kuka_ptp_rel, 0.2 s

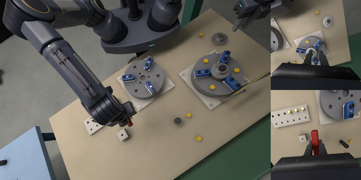R joints -4 49 14 74 -33 66 11, 566 -113 208, 0 1 -100, -32 95 1, 20. L joints 26 -4 -2 114 -20 62 -20, 303 398 292, 0 -1 -100, 0 100 -1, 24. Torso joints 590. Base. Camera 638 22 763, -31 -14 -94, 13 97 -19

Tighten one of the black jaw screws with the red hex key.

R: PTP_REL {A1 0.69, A2 -1.24, A3 5.79, A4 3.95, A5 -3.80, A6 0.83, A7 -14.01}
R: GRIP(0.0)
L: PTP_REL {A1 -0.01, A2 -0.02, A3 0.01, A4 -0.05, A5 0.01, A6 0.08, A7 -0.01}
